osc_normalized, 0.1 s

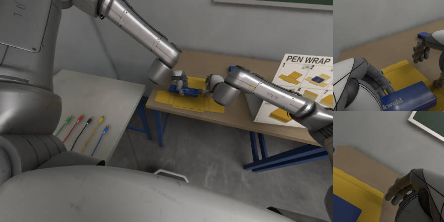R 649 -94 30, 38 12 -92, 93 -4 37, 63, tips 12 11 134, 25 90 135, 6 91 135, -11 92 131. L 587 31 55, 4 -38 -93, -100 5 -7, 40, tips 14 -20 134, 25 -76 135, 6 -76 135, -11 -76 131. Base. Camera 125 16 509, 55 13 -83, 23 -97 0

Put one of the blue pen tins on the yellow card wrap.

[0.003, -0.017, 0.020, 0.000, 0.000, 0.000, -0.28, 0.000, 0.000, 0.000, 0.000, 0.000, 0.000, 0.000, 0.000, 0.000, 0.000, 0.000, 0.000, 0.000, 0.000, 0.000, 0.000, 0.000, 0.000, 0.51, 0.000, 0.000, 0.000, 0.000, 0.000, 0.000, 0.000, 0.000, 0.000, 0.000, 0.000, 0.000, 0.000, 0.000, 0.000]
